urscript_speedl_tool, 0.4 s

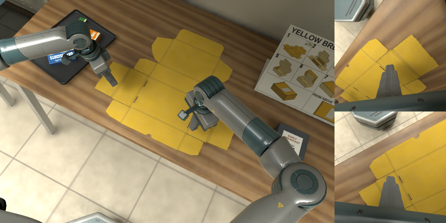R 182 984 434, 0 100 1, -47 -1 88, 0. L -120 988 608, 35 94 -6, -44 22 87, 0. Base. Camera 1861, 8 89 45, 100 -9 0

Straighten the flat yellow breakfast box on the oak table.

speedl(in_tool([-0.203, 0.000, 0.012, 0.01, 0.02, -0.58]), a=5) # right
rq_move(255) # right
speedl(in_tool([-0.083, 0.104, -0.001, -0.22, 0.25, -0.55]), a=5) # left
rq_move(255) # left
set_base([0.000, 0.000, 0.000])
